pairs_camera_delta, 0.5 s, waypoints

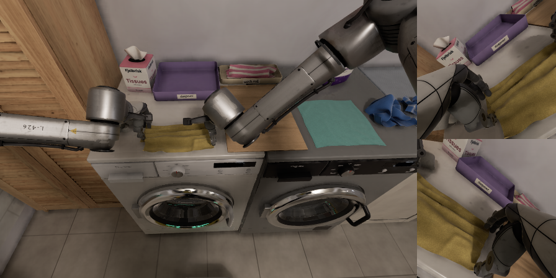R 8 -23 696, 0 64 77, -8 -77 64, 73, tips 12 8 134, 25 97 135, 6 96 135, -12 94 131. L -216 -29 683, -1 64 77, 1 77 -64, 37, tips 14 -25 134, 25 -77 135, 6 -79 135, -11 -79 132. Base. Head 0 49. Camera 549, 0 -66 -76

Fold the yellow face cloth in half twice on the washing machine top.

R: position x=+7 y=+0 z=-8 rotation rx=+0.6 ry=-3.0 rz=-3.0 grip=-24 thumb thumb_x=+2 thumb_y=+8 thumb_z=+0 index index_x=+0 index_y=-11 index_z=+0 middle middle_x=+0 middle_y=-12 middle_z=+0 ring ring_x=+0 ring_y=-12 ring_z=+0 | L: position x=+10 y=+18 z=-4 rotation rx=+0.8 ry=+0.1 rz=+0.0 grip=-7 thumb thumb_x=+0 thumb_y=-6 thumb_z=-1 index index_x=+0 index_y=+3 index_z=-1 middle middle_x=+0 middle_y=+3 middle_z=-1 ring ring_x=+0 ring_y=+1 ring_z=+0 | base forward=+0 left=+0 turn_left=+0.0
